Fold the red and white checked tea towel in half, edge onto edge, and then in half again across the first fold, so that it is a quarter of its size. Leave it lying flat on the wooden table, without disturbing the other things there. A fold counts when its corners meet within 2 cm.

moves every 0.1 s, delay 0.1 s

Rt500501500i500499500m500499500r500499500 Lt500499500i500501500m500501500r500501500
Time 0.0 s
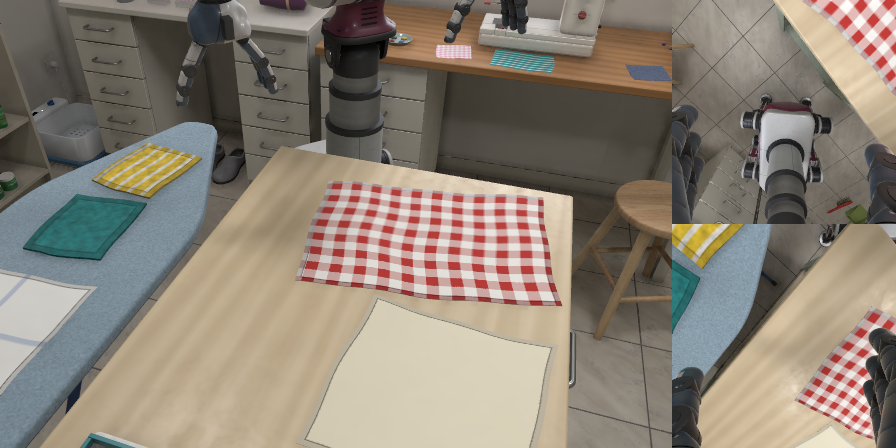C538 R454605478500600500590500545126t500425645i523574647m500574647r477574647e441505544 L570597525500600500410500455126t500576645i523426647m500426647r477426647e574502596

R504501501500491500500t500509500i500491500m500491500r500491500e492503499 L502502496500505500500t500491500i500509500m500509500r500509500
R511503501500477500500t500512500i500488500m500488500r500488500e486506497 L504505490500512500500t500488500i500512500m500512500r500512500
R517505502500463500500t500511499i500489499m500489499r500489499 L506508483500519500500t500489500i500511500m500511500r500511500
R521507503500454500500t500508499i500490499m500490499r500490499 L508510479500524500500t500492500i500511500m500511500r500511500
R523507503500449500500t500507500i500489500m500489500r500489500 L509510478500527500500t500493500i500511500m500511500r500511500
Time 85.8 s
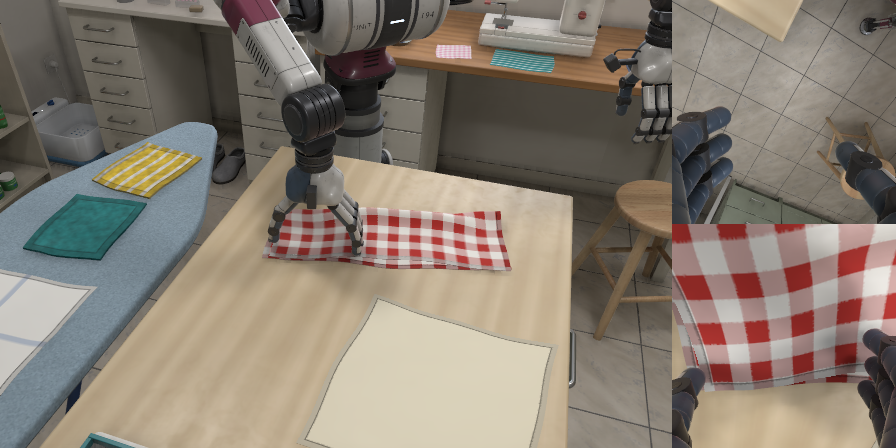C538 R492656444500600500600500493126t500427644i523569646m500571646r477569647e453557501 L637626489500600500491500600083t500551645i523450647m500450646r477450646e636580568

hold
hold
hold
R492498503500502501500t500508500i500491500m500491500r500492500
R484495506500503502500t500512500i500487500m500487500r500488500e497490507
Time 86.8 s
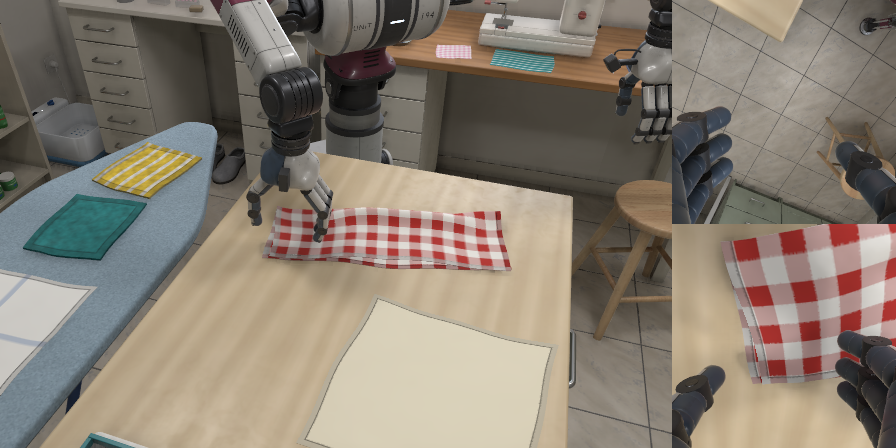C538 R478653448492600501599508486083t500444645i523546646m500545646r477548647e448552506 L637626489500600500491500600083t500551645i523450647m500450646r477450646e636580568

R489516502t500509499i500488500m500488500r500488499
R495516501t500510499i500488500m500488500r500488500
R498513500t500510500i500495500m500495500r500488500
R500507500t500511500i500495500m500495500r500495500
Rt500511500i500496500r500496500
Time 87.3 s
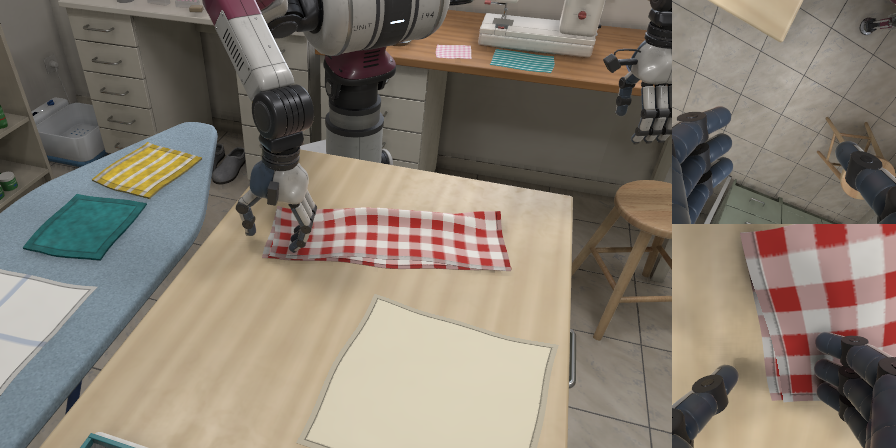C538 R475659449490599502598510486059t500455645i523533646m500532646r477533646e448555504 L637626489500600500491500600083t500551645i523450647m500450646r477450646e636580568

Rt500512500
Rt500503500m500498500
Rt500509498i500493499m500493499r500492499
R499501501t500502500i500499500m500499500r500500501
R495501505500501501500t500511498i500495499m500496499r500496499
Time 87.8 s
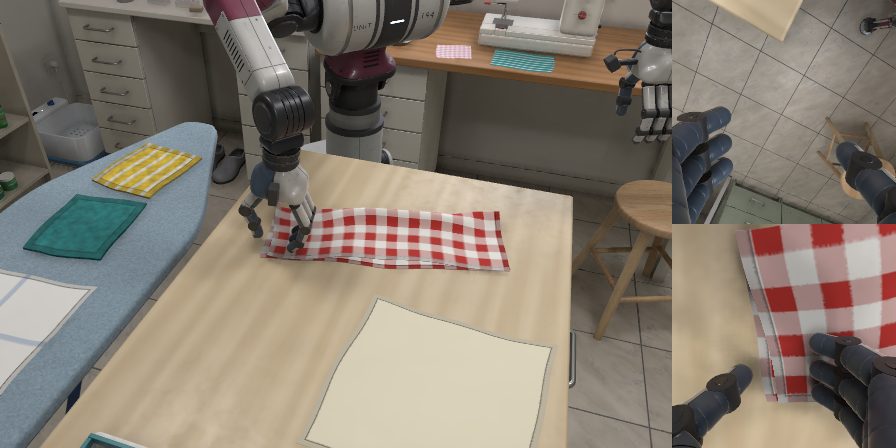C538 R475659449490600501598510486041t500468644i523526646m500526646r477527646e448555504 L637627489500600500491500600083t500551645i523450647m500450646r477450646e636580568

R490500510500502501500t500501501i500503501m500503501r500502501
R484501516500503501500
R480500519500504500500r500503501
R478500522501505500500m500502500
R477500523501505500500i500501500
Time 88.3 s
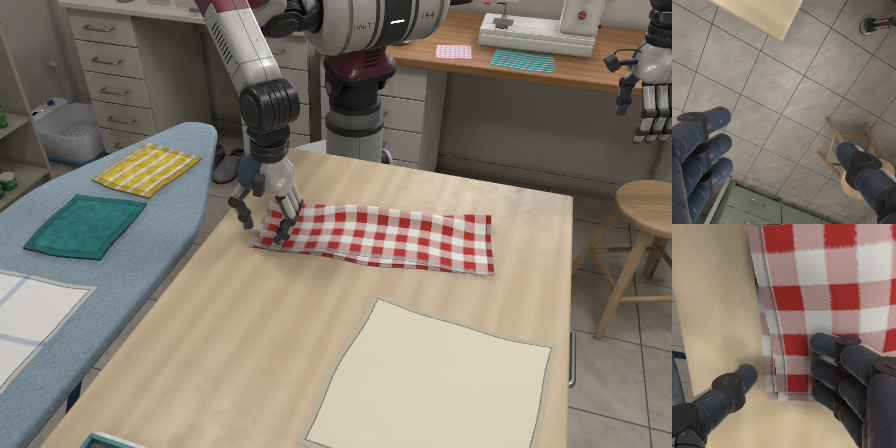C538 R467659457490599502597510480042t500469645i523529647m500529647r477530647e442551509 L637627489500600500491500600083t500551645i523450647m500450646r477450646e636580568

R477500524501505501500
R477499524501505501500
R477499523500505501500
R478500522500504500500
R482500519501503500500r500499500
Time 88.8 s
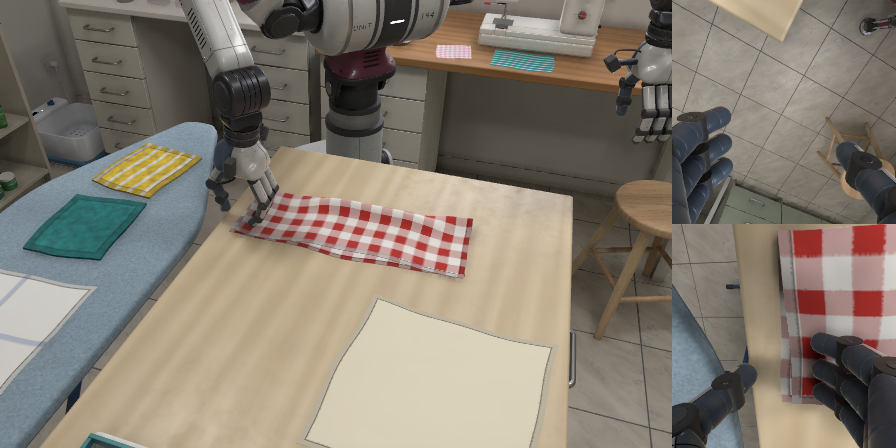C538 R456659468490599502595510472043t500469645i523530647m500530647r477531647e435546516 L637627489500600500491500600083t500551645i523450647m500450646r477450646e636580568

R485500516501503500500
R489501511500503501500
R493501507
R496501504
Ri500499500
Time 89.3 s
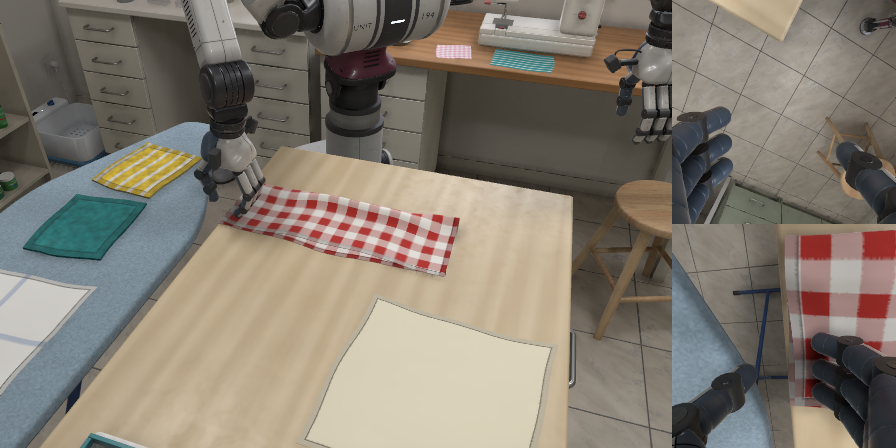C538 R449659475490599503594511468043t500469645i523530647m500530647r477530647e438540521 L637627489500600500491500600083t500551645i523450647m500450646r477450646e636580568

hold
Rr500499500
hold
R501498499i500499499e516494498
R503494498e523490500
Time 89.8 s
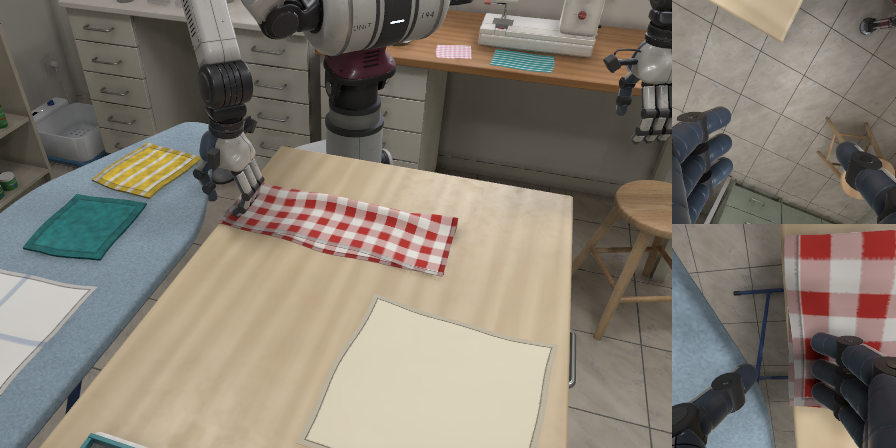C538 R449659475490599503594511468043t500469645i523530647m500530646r477530647e438540521 L637626489500600500491500600083t500551645i523450647m500450646r477450646e636580568

R508493497e520493500
R514497496i500501500e514498496
R514503495e511502493
R509507497e507504492
R501508500e502505494
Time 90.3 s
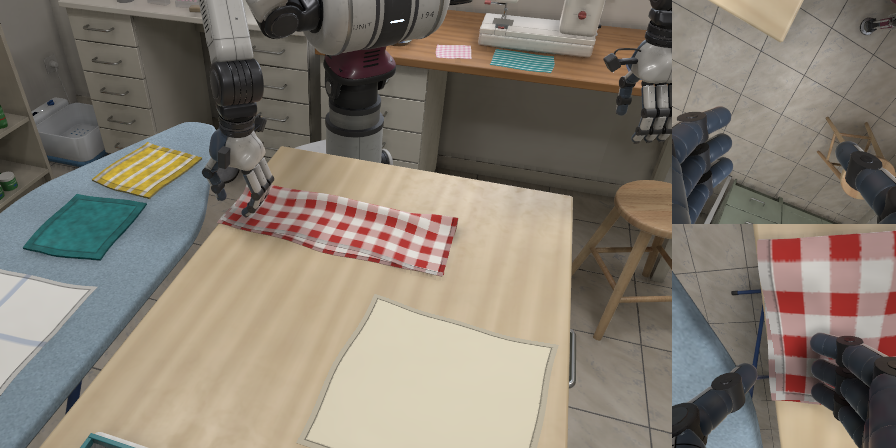C538 R455659473489599503594511468043t500469645i523529646m500530646r477529647e448538519 L637627489500600500491500600083t500551645i523450647m500450646r477450646e636580568

R496504501e497502499
R491501504e494501502
R488502504e493500503
R488502504m500499500e493500503
R491501503e495500502
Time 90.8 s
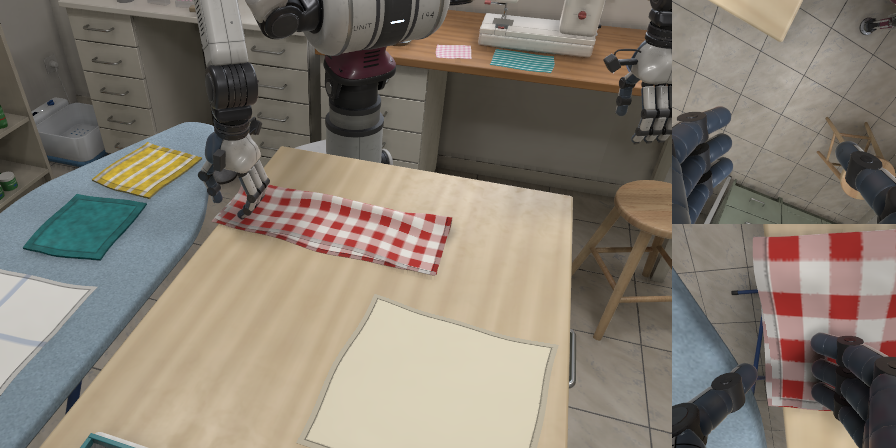C538 R451659474490599503594510468043t500469645i523530646m500530646r477529647e445538520 L637627489500600500491500600083t500551645i523450647m500450646r477450646e636580568

R493501502e497500501
Re499501499
Rr500501500
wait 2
Rt500491500i500508500m500509500r500510500
Rt500490500i500510500m500512500r500513500
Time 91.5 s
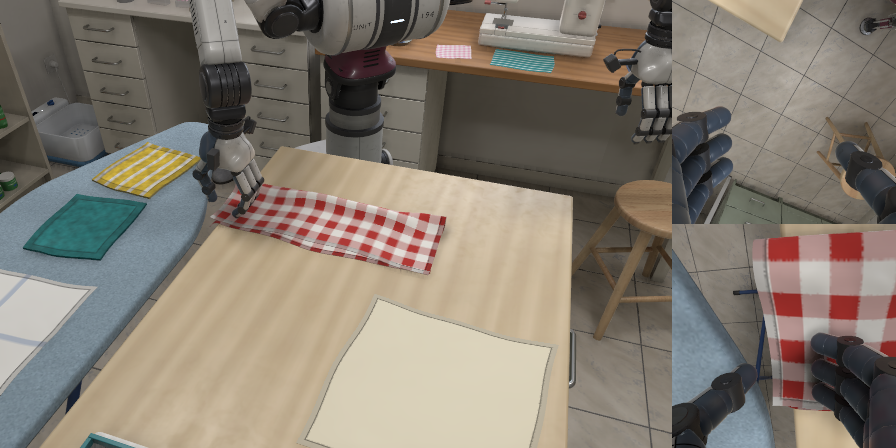C538 R449659475490599503594511468043t500469645i523530646m500530646r477530646e444538520 L637627489500600500491500600083t500551645i523450647m500450646r477450646e636580568

Rm500513500r500514500
Ri500507500m500510500r500511500
Ri500505501m500508500r500508501
Ri500504501r500506501
R501499500500500498500e500500501
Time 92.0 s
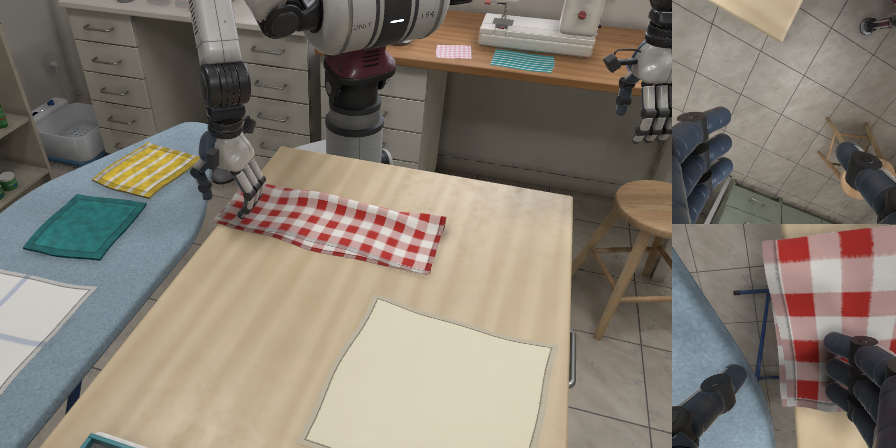C538 R449659475490599503594511468065t500460645i523540646m500543646r477542646e444538520 L637626489500600500491500600083t500551645i523450647m500450646r477450646e636580568

R502496500500500494500m500501500e504495504
R505495499498500490500i500499500m500497500r500501500e510493505
R505496497497500490500i500498500m500495500r500496500e509494503
Rr500495500
Ri500498500m500497500r500495500
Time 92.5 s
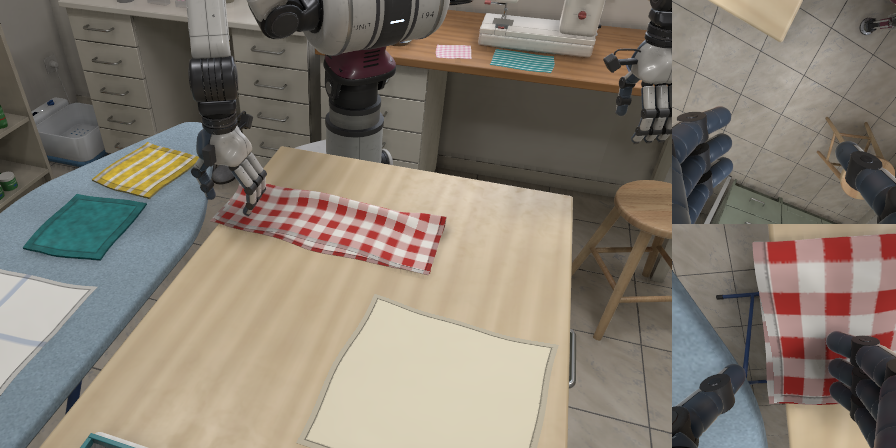C538 R451657474501600500595499468065t500459645i523541647m500542646r477544647e447536522 L637626489500600500491500600083t500551645i523450647m500450646r477450646e636580568

hold
hold
hold
R500501500 L499498500e498493501
R500502500e500500497 L499493501e493479503
Re499498495 L499487501499500500500e486467504
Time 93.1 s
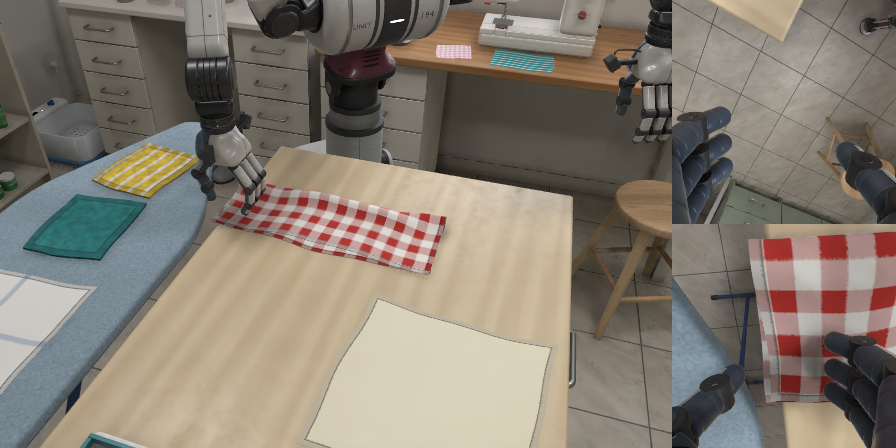C538 R451658474503600500595498468062t500459645i523540647m500540646r477540647e447536522 L637626489500600500491500600083t500551645i523450647m500450646r477450646e634576569

Re499496494 L500483501e480463503
Re498496493 L500482501e476466500
Re498496492 L501482500e475470498
Re498496493 L501482499e475474497
R500500500e498495493 L500483500e477480495
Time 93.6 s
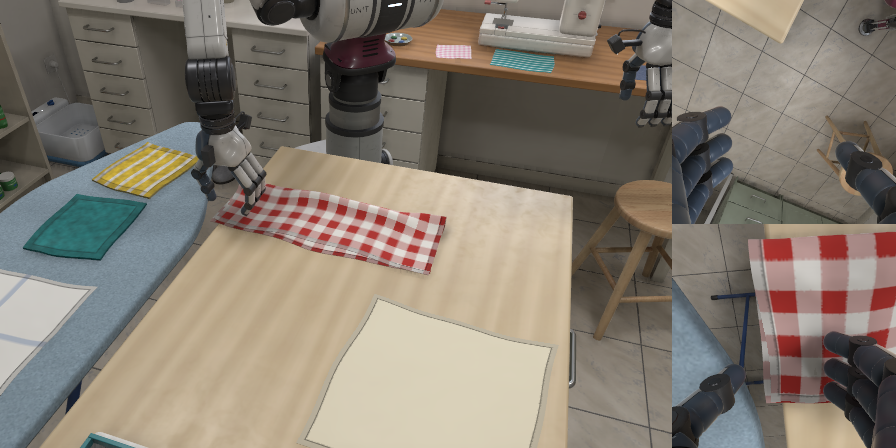C538 R451658474503600500595498468062t500459645i523540647m500540646r477540647e446534519 L637618490500600499491501600083t500551645i523450647m500450646r477450646e625562569

Re499495494 L500487500e480485494
R500499500e499496496 L501490499e482489494
Re499497498 L501495499e486494494
L501497499501500500500e490498495
L500499500e494499497
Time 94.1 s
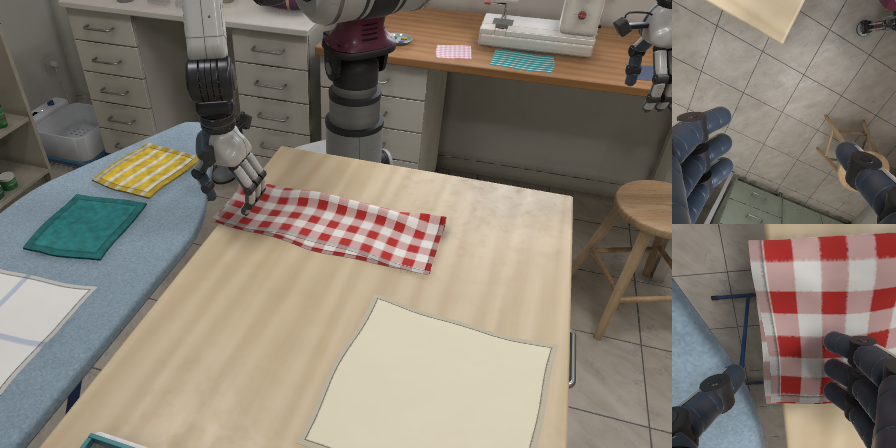C538 R451658474503600500595498468062t500459645i523540647m500540646r477540647e446532516 L637611489500600499491501600083t500551645i523450647m500450646r477450646e615554566

hold
hold
R500499500499500499500
R501501499498500496500
R502502499496500492500e468506507
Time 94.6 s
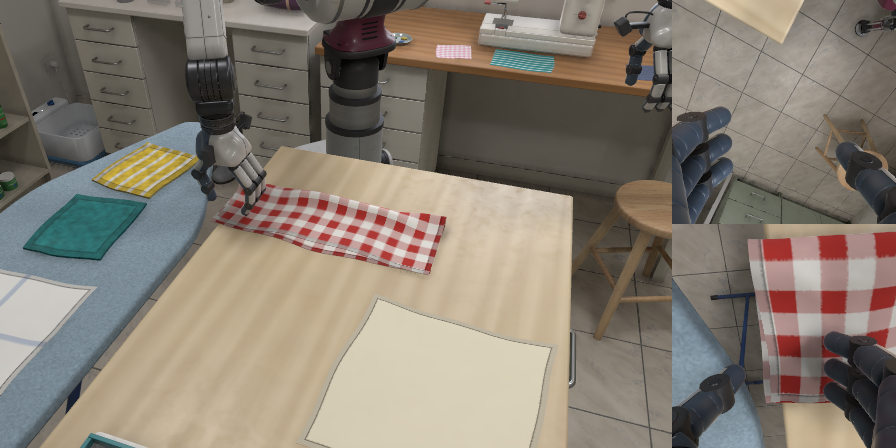C538 R451658474504600499595496468062t500459645i523540647m500540646r477540647e443532517 L637611489500600500491500600083t500551645i523450647m500450646r477450646e613554565

R502504499495500488500
R502506500495500485500e442519515
R501507500495500485500e440525517
R501507499495500486500e446528517 L500500499
R503506499496500489500
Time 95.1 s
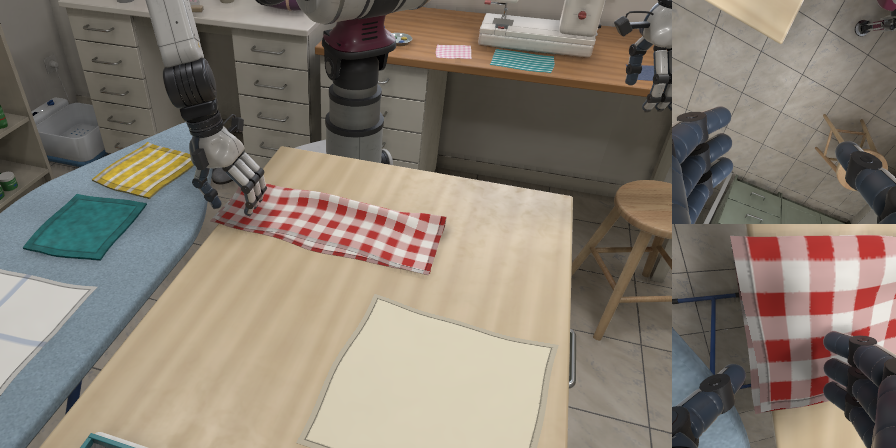C538 R452660473524597492592475469062t500459645i523539647m500540646r477540647e421540522 L637611489500600500491500600083t500551645i523450647m500450646r477450646e613554565

R505505499497500492500
R506503498
R505501498e495506501
Re497503501
R501500500500500499500
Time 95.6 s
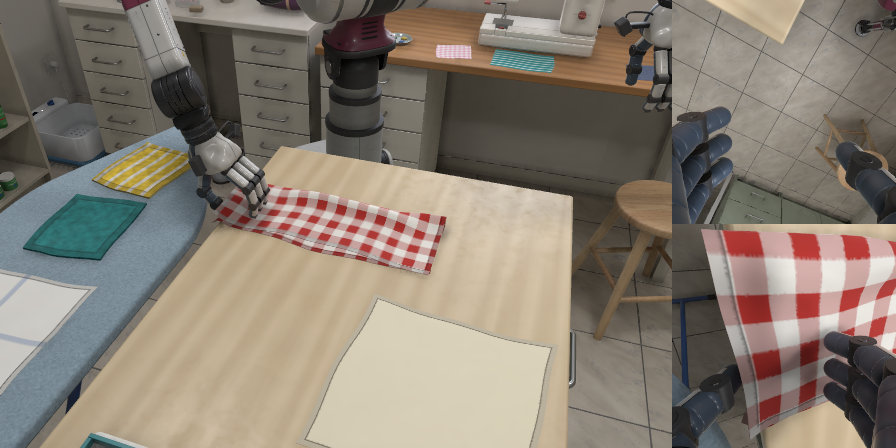C538 R455662472535593488588463471062t500459645i523539647m500540646r477540647e410547525 L637611489500600500491500600083t500551645i523450647m500450646r477450646e613555565

hold
hold
hold
Rt500486500
hold
Rt500489500
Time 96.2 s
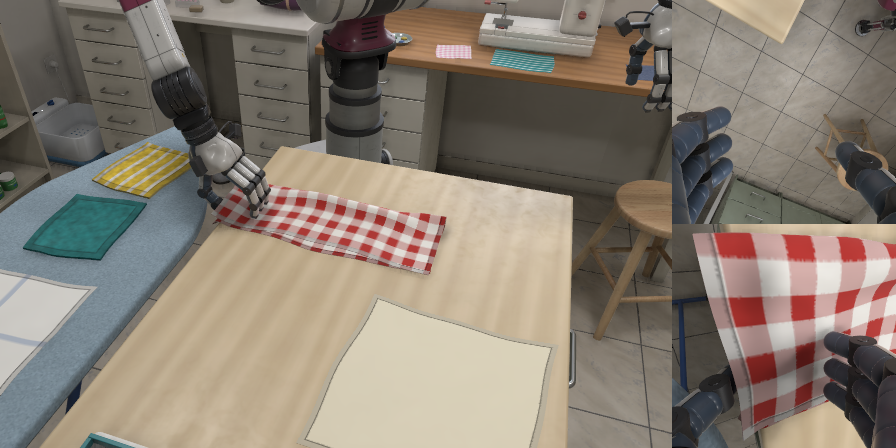C538 R455662472536593488588462471065t500457645i523539647m500540646r477540647e409548526 L637611489500600500491500600083t500551645i523450647m500450646r477450646e613555565

hold
hold
hold
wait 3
R502501500499500499500
R504502499499500497500
